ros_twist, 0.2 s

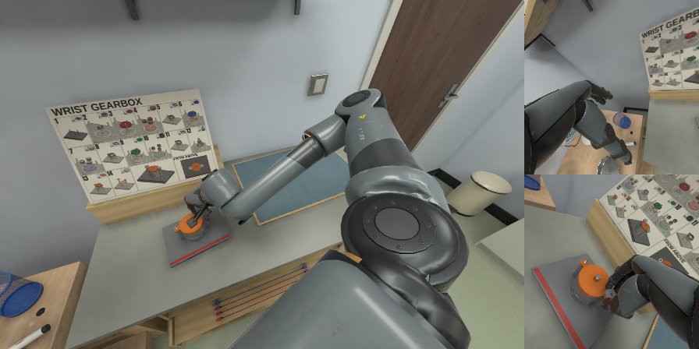R 485 -100 94, 0 0 -100, 97 26 0, 16, tips 16 30 123, 25 62 124, 6 64 125, -13 40 59. L 480 219 432, 0 0 -100, -92 -40 0, 96, tips 17 13 122, 29 -106 123, 6 -107 125, -18 -107 121. Base. Head -38 45. Camera 114 -50 600, 55 -44 -71, -62 -78 0

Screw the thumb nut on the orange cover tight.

right_twist: {linear: {x: 0.003, y: 0.001, z: 0.000}, angular: {x: -0.02, y: -0.03, z: -1.06}}
right_gripper: {position: 0.002}
right_thumb: {thumb_x: 0.000, thumb_y: 0.000, thumb_z: 0.000}
right_index: {index_x: 0.000, index_y: 0.000, index_z: 0.000}
right_middle: {middle_x: 0.000, middle_y: 0.000, middle_z: 0.000}
right_ring: {ring_x: 0.000, ring_y: 0.000, ring_z: 0.000}
left_twist: {linear: {x: 0.000, y: 0.000, z: 0.000}, angular: {x: 0.00, y: 0.00, z: 0.00}}
left_gripper: {position: 0.096}
left_thumb: {thumb_x: 0.000, thumb_y: 0.000, thumb_z: 0.000}
left_index: {index_x: 0.000, index_y: 0.000, index_z: 0.000}
left_middle: {middle_x: 0.000, middle_y: 0.000, middle_z: 0.000}
left_ring: {ring_x: 0.000, ring_y: 0.000, ring_z: 0.000}
cmd_vel: {linear: {x: 0.000, y: 0.000}, angular: {z: 0.00}}
head: {pan: 0.00, tilt: 0.00}
